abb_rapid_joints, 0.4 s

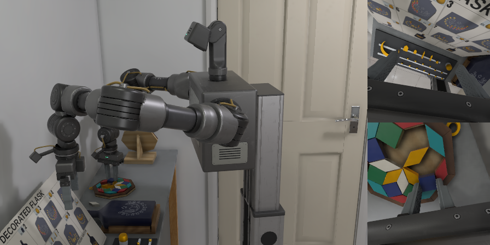R joints 91 46 -119 105 -62 -7 89, 472 -345 35, 1 0 -100, 86 -51 1, 28. L joints 115 37 -108 100 -84 19 151, 532 292 270, 0 0 -100, 0 -100 0, 110. Torso joints 807. Base. Camera 309 1408 814, -9 -95 -29, -99 10 -3
T_ROB_R: MoveAbsJ [91.1,45.9,-119.2,105.5,-62.2,-6.9,88.7], vmax, fine, tool0;
T_ROB_R: g_MoveTo 28.4;
T_ROB_L: MoveAbsJ [114.6,36.9,-108.3,100.1,-83.6,18.7,151.1], vmax, fine, tool0;
T_ROB_L: g_MoveTo 110.0;
Set_torso [806.6];
Set_base [0.0,0.0,0.0];

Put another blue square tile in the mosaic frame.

T_ROB_R: g_MoveTo 43.4;
